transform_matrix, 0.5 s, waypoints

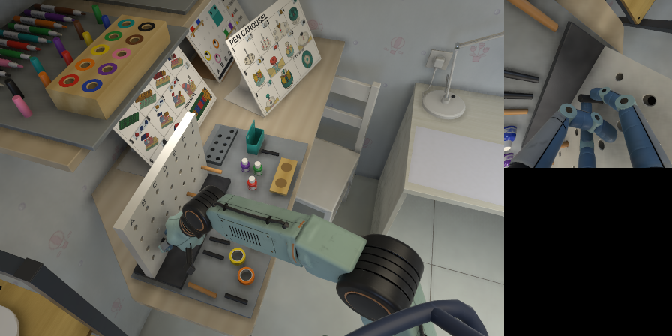R 584 26 99, 49 12 -87, 84 19 50, 19, tips 0 28 99, 13 4 147, -10 2 146. Camera 155 264 938, 36 -51 -78, -84 -53 -4
matrix: -0.224 0.845 0.486 0.584 0.975 0.192 0.116 0.026 0.005 0.499 -0.866 0.099; gripper: 0.019; thumb: 0.000 0.028 0.099; index: 0.013 0.004 0.147; middle: -0.010 0.002 0.146

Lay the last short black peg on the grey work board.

matrix: -0.224 0.844 0.486 0.525 0.975 0.195 0.112 0.016 0.000 0.499 -0.867 0.089; gripper: 0.005; thumb: 0.000 0.028 0.100; index: 0.002 0.001 0.142; middle: 0.000 0.001 0.142
